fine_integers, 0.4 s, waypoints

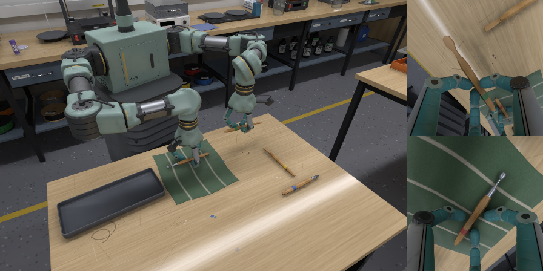R 493 -66 2, 0 0 -100, -97 26 0, 37, tips 0 -27 133, 23 13 133, -23 13 133. L 546 127 75, 0 0 -100, 97 -26 0, 13, tips 0 17 132, 11 -7 132, -11 -7 132. Base. Camera 1031 -472 628, -60 52 -61, 66 75 0
49271,-6619,192,-19160,24876,67,3700,0,-2723,13260,2270,1311,13276,-2258,1300,13287,54587,12672,7528,24924,19112,-38,1335,0,1737,13220,1140,-704,13156,-1119,-712,13188,0,0,0

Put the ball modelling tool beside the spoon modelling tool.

49271,-6619,2192,-19305,24811,13,3752,0,-2711,13260,2303,1314,13282,-2297,1311,13290,54593,12664,7533,24878,19159,-69,52,0,1245,12927,1198,-412,13112,-1097,-426,13026,0,0,0
